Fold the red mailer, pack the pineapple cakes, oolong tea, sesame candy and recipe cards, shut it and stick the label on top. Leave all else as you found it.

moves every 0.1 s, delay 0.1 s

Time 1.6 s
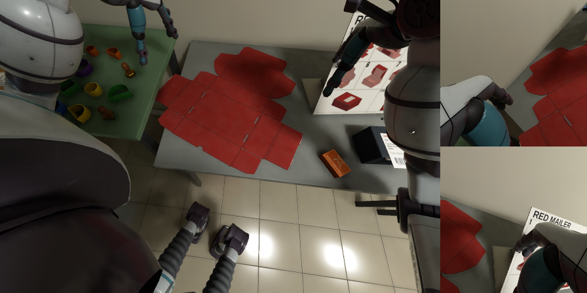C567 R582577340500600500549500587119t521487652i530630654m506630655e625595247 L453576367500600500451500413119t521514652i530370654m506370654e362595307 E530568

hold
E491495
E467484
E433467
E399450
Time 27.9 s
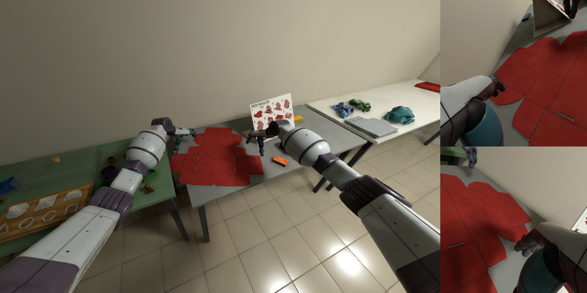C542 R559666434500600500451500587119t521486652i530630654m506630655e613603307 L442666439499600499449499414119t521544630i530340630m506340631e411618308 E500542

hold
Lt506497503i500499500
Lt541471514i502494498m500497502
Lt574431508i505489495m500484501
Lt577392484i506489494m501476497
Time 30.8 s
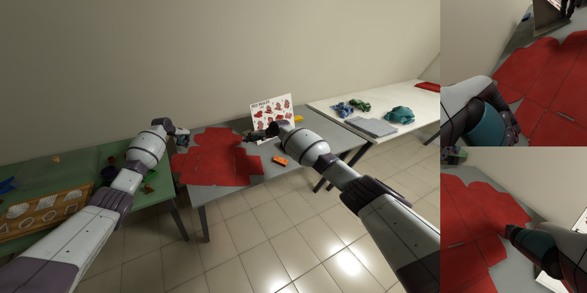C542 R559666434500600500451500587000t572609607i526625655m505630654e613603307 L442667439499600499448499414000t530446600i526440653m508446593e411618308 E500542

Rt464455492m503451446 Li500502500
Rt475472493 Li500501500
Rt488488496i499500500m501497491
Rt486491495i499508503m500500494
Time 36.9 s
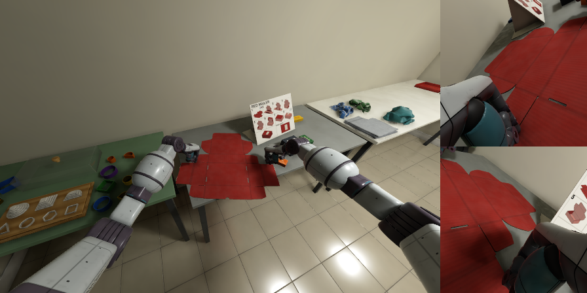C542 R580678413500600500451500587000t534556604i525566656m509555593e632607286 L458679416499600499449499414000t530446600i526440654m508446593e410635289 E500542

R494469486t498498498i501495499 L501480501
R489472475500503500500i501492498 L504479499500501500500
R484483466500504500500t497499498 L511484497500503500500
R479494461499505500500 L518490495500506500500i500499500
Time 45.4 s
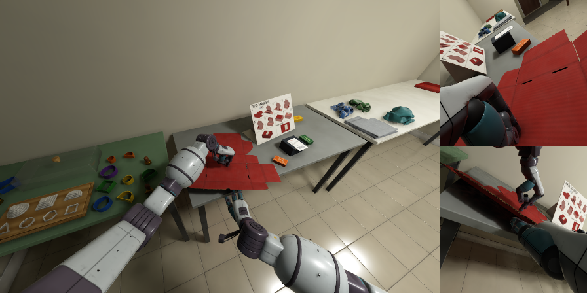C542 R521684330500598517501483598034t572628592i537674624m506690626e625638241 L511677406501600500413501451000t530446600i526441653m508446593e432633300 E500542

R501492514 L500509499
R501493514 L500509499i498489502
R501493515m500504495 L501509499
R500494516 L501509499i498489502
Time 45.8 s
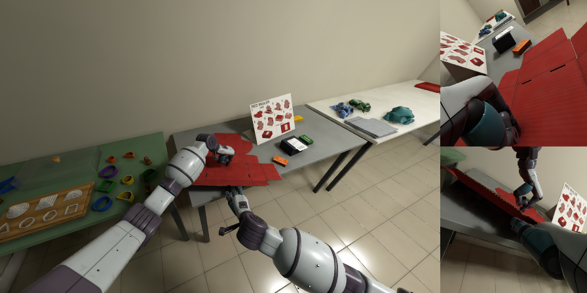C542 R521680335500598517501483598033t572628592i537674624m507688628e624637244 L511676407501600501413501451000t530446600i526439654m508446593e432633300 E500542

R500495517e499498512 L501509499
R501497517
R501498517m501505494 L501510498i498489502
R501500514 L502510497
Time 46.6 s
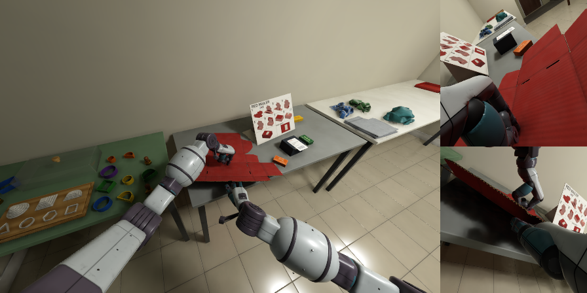C542 R522679343500599517501483598033t572628592i537674624m506689627e622637250 L511675407501600501413501451000t530446600i525437655m508446593e432633300 E500542

R500499503 L502509498
Rm501505493 L502508498i499492501
hold
L502509497
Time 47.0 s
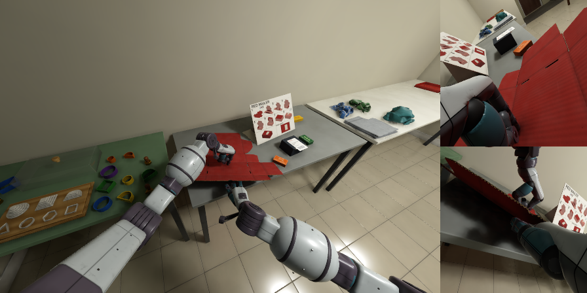C542 R522679343500598517502483598034t572628592i537674624m506690625e622637250 L511674407501600501413501451000t530446600i525437655m508446593e432632300 E500542

Rm502504495
hold
Rm502504496 Li499493501
hold
L499509499
Rm502505494 L497509502499502500500
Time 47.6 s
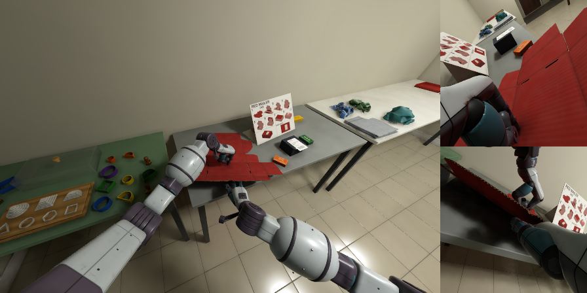C542 R522679343500599517502483598034t572628592i537674624m506691625e622637250 L511675407501600501413501451000t530446600i525437655m508446593e432633300 E500542

Rm502504495 L493510505499504501500
L489510508499505501500
Rm501502497 L487508510499505501500
Rm501502496 L487507510499504501500i499496501
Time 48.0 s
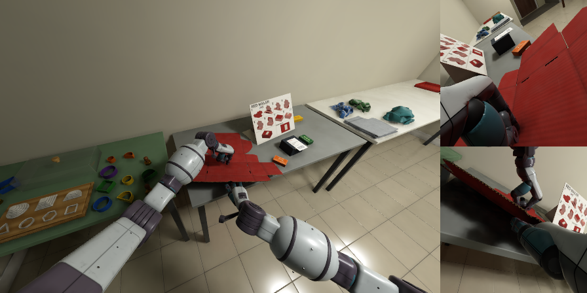C542 R521679343500599517502483599035t572628592i537674624m507691624e622637250 L508675409501600500411501455000t530446600i525434655m508446593e431630303 E500542

Rm500503495 L488506510499504501500i499497500
Rm500502496 L488505509499505501500i500498500
Rm499501498 L488505509499505501500
Rm499501498 L488505509499505501500i500499500
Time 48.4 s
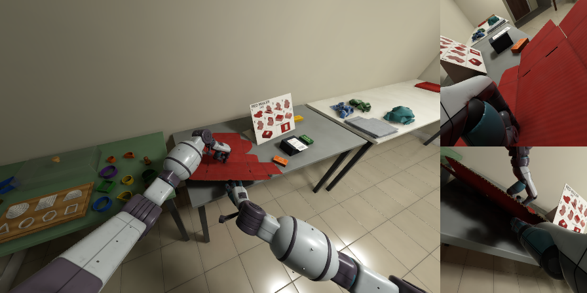C542 R521679343500598517501483598035t572628592i537674624m508692622e622637250 L504676413500600499408500460000t530446600i525435655m508446593e431627306 E500542

Rm499502497 L487504508500505500500
L486503508500505500500
Rm499502498 L486503508500505501500i499497500
Rm499501499 L487502508500505501500
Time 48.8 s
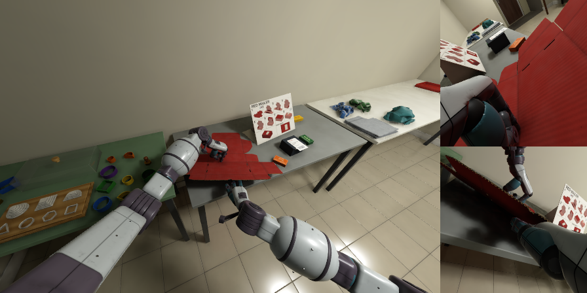C542 R522679343500598518501482598035t572628592i537674624m507692621e622637250 L499677416500600499406500467000t530446600i525437654m508446593e431624309 E500542

Rm499501500 L487501508500505500500
Rm500499502 L486502507500505500500
Rm500499502 L486502508500505500500
Rm500497504 L486501508500505500500
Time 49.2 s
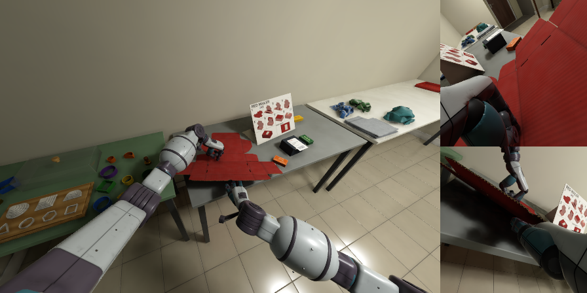C542 R522679343500598517501483598035t572628592i537674624m506692622e622637250 L494677420500600499403500474000t530446600i525438654m508446593e431620312 E500542

Rm500497504 L487501508499505500500
Rm500497503 L487501507500505501500
L490501506500504501500
L492502504500503500500
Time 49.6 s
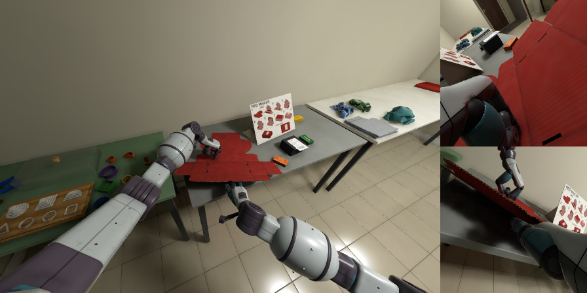C542 R522679343500598518501482598033t572628592i537674624m506688627e622637250 L488677423500600499402500481000t530446600i525438654m508446593e432615316 E500542

Rm500501499 L495502502500502500500
L498503501
Rm500502498
hold
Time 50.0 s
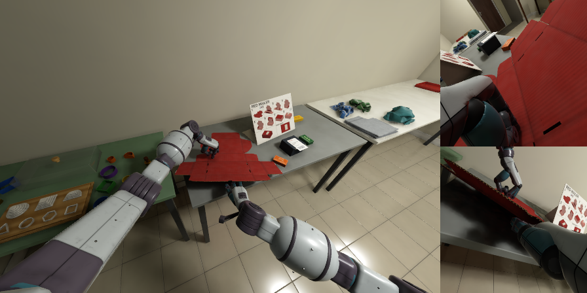C542 R522679343500598517501483598033t572628592i537674624m506688628e622637250 L486677424500600499401500484000t530446600i525438654m508446593e432613318 E500542

Rm500502498
hold
Rm501502498 Li499496501
R500498502 L499503500
R499496505m501501498 L499504500
R498493508m500502498 L499505500
R497492509m500501498
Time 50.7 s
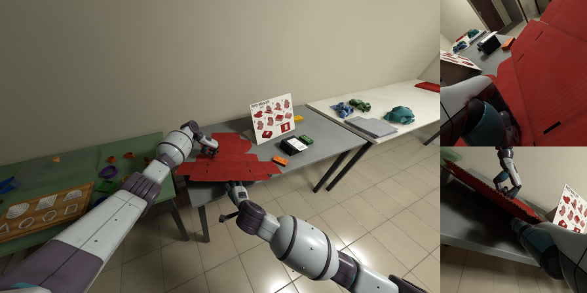C542 R521678344500598518501482598034t572628592i537674624m507690625e622637250 L486678424500600499401500484000t530446600i525437654m508446593e432613318 E500542

R498491511m500500499
R499492512m500497503e499497511 L499505500
R499492512m501503495 Li500498500
R500492512
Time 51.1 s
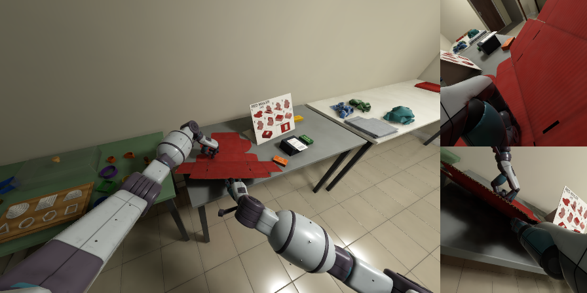C542 R521675348500598517501483598032t572628592i537674624m506686631e621637254 L486678424500600499401500484000t530446600i525437655m508446593e432613318 E500542

R500492511m501507490 L499505499
R500490511m501507489 Li499497500
R500489510m501507489 Li500498500
R500489510m501505490 L499505499
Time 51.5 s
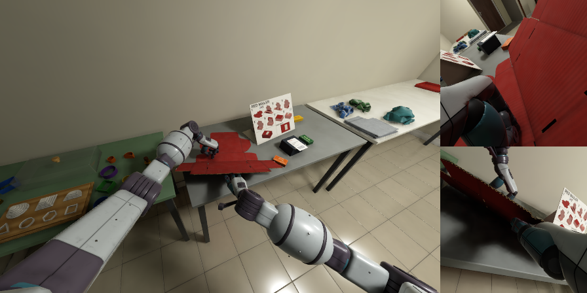C542 R521672352500599517501483599032t572628592i537674624m506687630e620636258 L486678425500600499401500484000t530446600i525438654m508446593e432613318 E500542

R500491508m500503494
R500494505m500502496
R500497503m499502496 L499505499i499498500
R500499501m499503497
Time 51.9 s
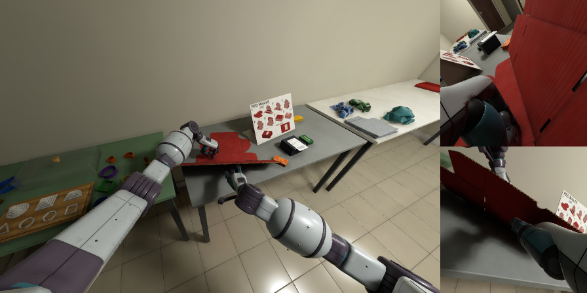C542 R521668355500599517501483599033t572628592i537674624m507689623e619635260 L486678425500600499401500484000t530446600i526438654m508446593e432613318 E500542

Rm499503498 L499505499i499497500
hold
hold
Rm499501499
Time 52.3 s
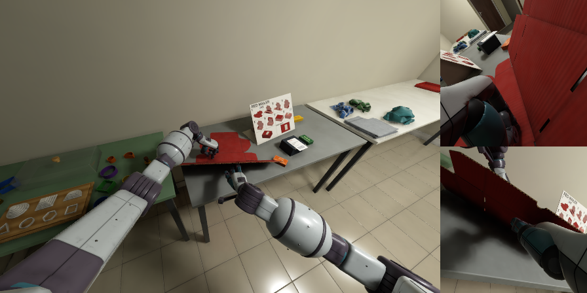C542 R521668355500599517501483599034t572628592i537674624m506690623e619635260 L486679425500600499401500484000t530446600i525438654m508446593e432613318 E500542

Rm499501500 L499506499
hold
Rm500501500
Rm500501500 Li499497500
Rm500500501 Li499496500
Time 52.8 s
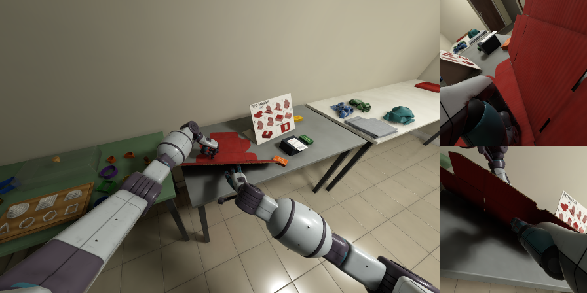C542 R521668355500598517501483598034t572628592i537674624m506690625e619635260 L486679425500600499401500484000t530446600i525438654m508446593e433613318 E500542

R500504496m500501500
R500508491
R499513484m500502497e505502489
R499514481m500501499
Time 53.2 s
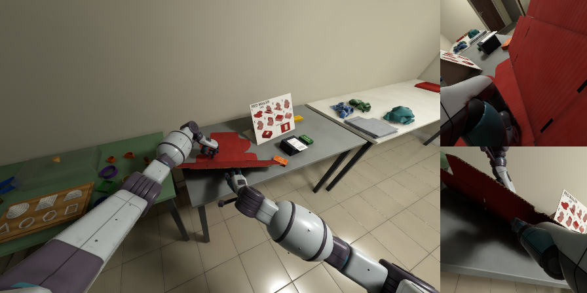C542 R521671352500598517501483598033t572628592i537674624m506689627e620636258 L486679425500600499401500484000t530446600i525438654m508446593e432613318 E500542

R499516478
R498516478m500502497
R498516478m500499500 L499505499i499496501
R499516477m500502497 Li499495501
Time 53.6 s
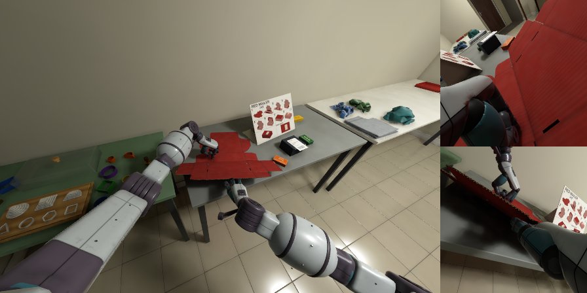C542 R520676343500598517501483598033t572628592i537674624m506689627e621637252 L486678424500600499401500484000t530446600i525438654m508446593e432613318 E500542

R499516477e504501483
R498515477m500501498 L499506499i499495501
R498515477
R499517476
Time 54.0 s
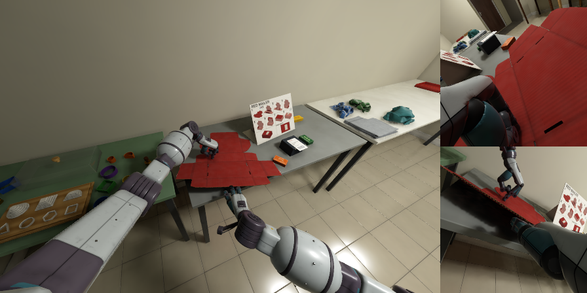C542 R520683334500598518501482598032t572628592i537674624m506686630e622638245 L486679425500600499401500484000t530446600i525438654m508446593e432613318 E500542

R499518476m500501499e503501483
R498518477m500505493
R497518478 Li499495501
R497518478
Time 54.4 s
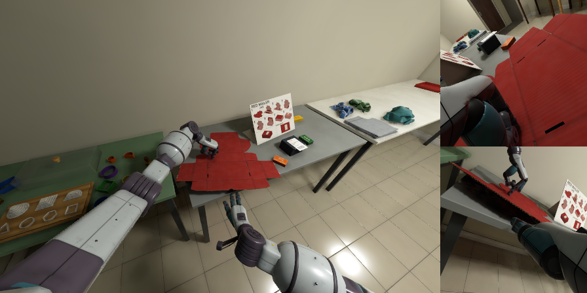C542 R519690324500598518501482598031t572628592i537674624m506685632e623639238 L486679425500600499401500484000t530446600i525438654m508446593e432613318 E500542

R497517478
R497517479e501502487
R498514483
R499510489
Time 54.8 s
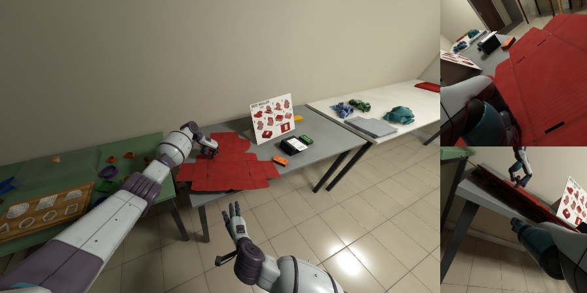C542 R518697314500598518501482598032t572628592i537674624m506685631e623640230 L486678424500600499401500484000t530446600i525437654m508446593e432613318 E500542

R499505495
hold
R500501500
hold
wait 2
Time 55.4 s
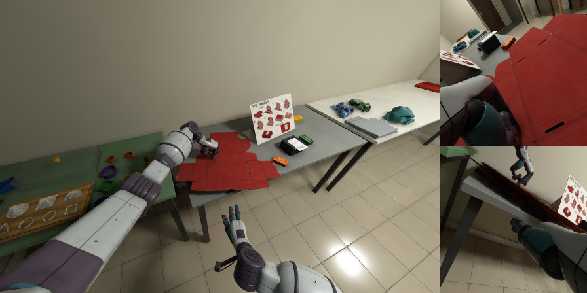C542 R518698312500598518501482598032t572628592i537674624m506685631e623640228 L486678424500600499401500484000t530446600i525437654m508446593e432613318 E500542

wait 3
L501500498
L503493497
R500500501 L507483494
R500500501 L510477492i500500501
L515482487i500501500
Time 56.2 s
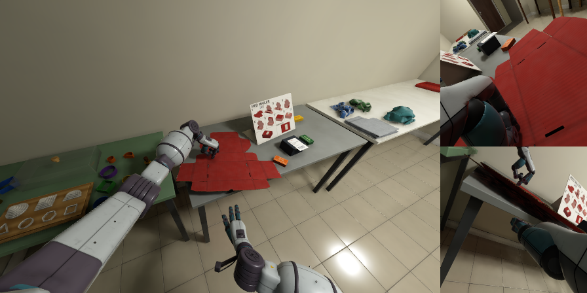C542 R518698312500598518501482598032t572628592i537674624m506685631e623640228 L487675423500600499401500484000t530446600i525437654m508446593e431614316 E500542

L520490483i501503499
L524495481499501500500
L524496481
L524497481i500501500
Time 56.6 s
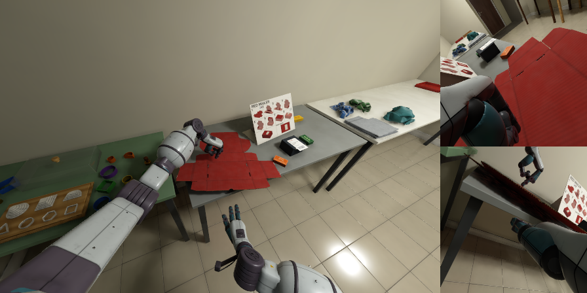C542 R518698313500598518501482598032t572628592i537674624m506685631e623640228 L494670417499600499401499484000t530446600i526440654m508446593e430618313 E500542

L524500480500501500500
L524499480
L524498481500501499500
L524499482
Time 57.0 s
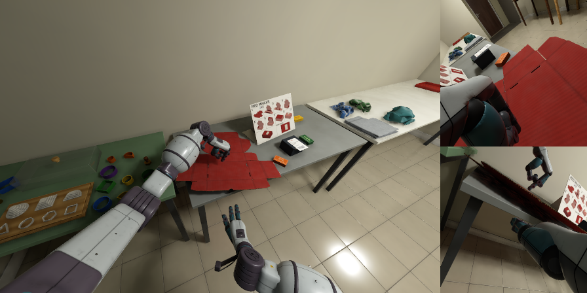C542 R518698313500598518501482598032t572628592i537674624m506685631e623640228 L504668409499600500401499485000t530446600i526440654m508446593e431623309 E500542

L524501483500501500500
L522507484
L520512487
L514521492
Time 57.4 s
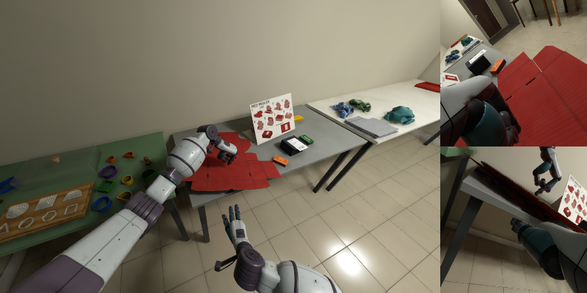C542 R518698313500598518501482598032t572628592i537674624m506685631e623640228 L514669402499600500401499486000t530446600i526440654m508446593e433627306 E500542

L509526498
L504524500
L502516500
L501508500
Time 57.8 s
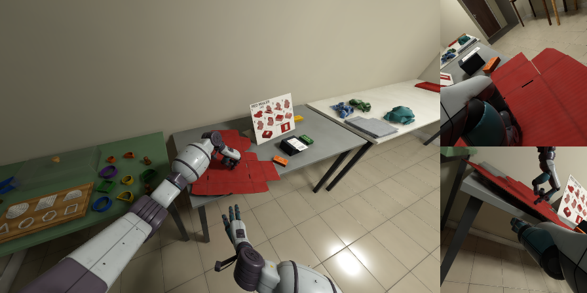C542 R518698312500598518501482598032t572628592i537674624m506685631e623640228 L518678400499600499401499486000t530446600i526441654m508446593e437629304 E500542

hold
hold
Li499498501
hold
